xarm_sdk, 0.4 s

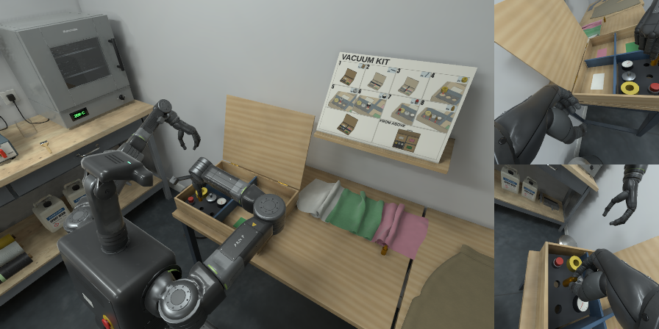R 457 141 122, 0 -1 -100, 53 85 -1, 0, tips 15 37 124, 16 59 125, 7 44 68, -10 41 61, -22 40 55. L 636 367 177, -15 -10 -98, -57 82 1, 31, tips 15 -23 124, 21 -70 125, 4 -70 125, -12 -70 121, -27 -72 109. Base. Camera -85 -551 903, 63 49 -60, 58 -81 -6
right.set_servo_cartesian([456.9, 141.2, 122.2, -179.7, 0.1, 147.7])
right.set_gripper_position(0)
right.move_thumb(15.3, 37.0, 124.0)
right.move_index(15.7, 59.2, 124.9)
right.move_middle(6.8, 44.0, 68.0)
right.move_ring(-10.2, 41.4, 60.8)
right.move_little(-21.5, 40.4, 55.0)
left.set_servo_cartesian([636.0, 367.4, 177.2, 179.6, -10.2, -144.9])
left.set_gripper_position(278)
left.move_thumb(15.2, -23.4, 124.0)
left.move_index(21.0, -70.0, 125.3)
left.move_middle(3.9, -69.7, 125.5)
left.move_ring(-12.4, -70.4, 121.2)
left.move_little(-27.1, -72.1, 109.5)
base.move(0.0, 0.0, 0.0)

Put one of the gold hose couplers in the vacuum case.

right.set_servo_cartesian([456.3, 147.5, 87.0, -180.0, 0.1, 147.6])
right.move_thumb(16.3, 40.0, 123.0)
right.move_index(15.8, 55.5, 123.8)
right.move_middle(6.7, 43.9, 67.5)
right.move_ring(-10.3, 41.4, 59.8)
right.move_little(-20.8, 39.6, 54.4)
left.set_servo_cartesian([636.4, 367.0, 176.8, 179.5, -10.2, -144.9])
left.set_gripper_position(279)
left.move_thumb(15.2, -22.8, 124.2)
left.move_index(21.0, -70.1, 125.5)
left.move_ring(-12.3, -70.8, 121.7)
left.move_little(-27.2, -72.2, 109.5)
